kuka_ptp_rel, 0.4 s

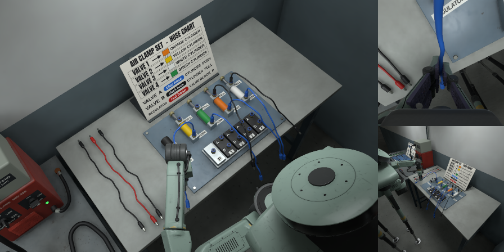R joints -87 105 72 129 -114 -96 -9, 542 115 934, -4 0 -100, -59 -81 2, 5. Torso joints 618. Base. Camera 134 390 2236, 38 -31 -87, -69 -72 -5

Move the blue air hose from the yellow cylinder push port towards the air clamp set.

PTP_REL {A1 5.46, A2 5.05, A3 1.35, A4 8.84, A5 -6.83, A6 2.03, A7 -21.55}
GRIP(6.0)
